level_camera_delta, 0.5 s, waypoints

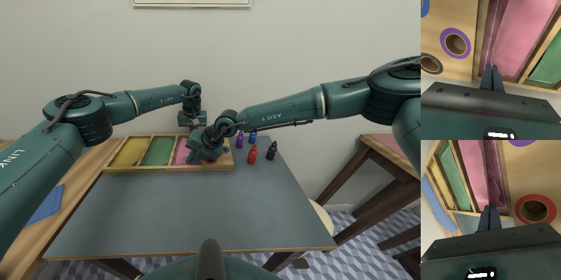R -73 359 358, -57 80 15, 81 58 1, 2. L -70 362 498, 0 100 8, -100 0 -2, 2. Base. Head 0 37. Camera 398, 0 60 80, 100 0 0

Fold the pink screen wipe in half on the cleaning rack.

R500500500500500500515 L500501500500500500515
